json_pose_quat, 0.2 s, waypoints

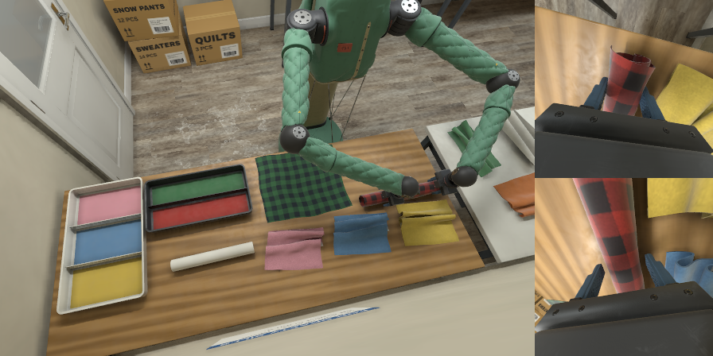R 797 36 42, -20 0 -98, 98 1 -20, 72. L 794 293 36, -21 0 -98, 98 1 -21, 53. Base. Camera 1163 -615 1272, -42 9 -90, 20 98 1
{"right": {"position": [0.797, 0.036, 0.042], "rotation": [0.071, -0.701, -0.706, 0.069], "gripper": 0.072}, "left": {"position": [0.794, 0.293, 0.036], "rotation": [0.077, -0.700, -0.707, 0.073], "gripper": 0.053}, "base": [0.000, 0.000, 0.000]}

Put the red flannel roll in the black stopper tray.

{"right": {"position": [0.792, 0.051, 0.044], "rotation": [-0.035, -0.703, -0.709, -0.034]}, "left": {"rotation": [0.077, -0.701, -0.706, 0.071], "gripper": 0.049}, "base": [0.000, 0.001, 0.000]}
